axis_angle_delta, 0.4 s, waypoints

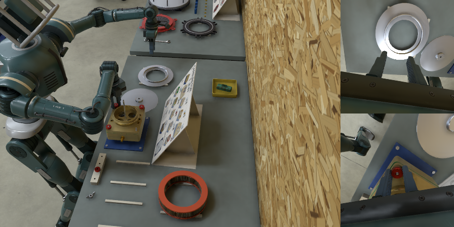R 348 54 933, 0 0 -100, 67 74 0, 24. L 456 472 972, 0 -18 -98, 2 -98 18, 43. Base. Camera 769 -1126 2019, -10 72 -68, 99 12 -1

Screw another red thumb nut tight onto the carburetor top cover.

right position: 0.0 0.0 0.1; rotation: 0.00 0.00 -1.00 21.8; gripper: 3.8
left position: 0.0 0.0 0.0
base: 0.0 0.0 0.0
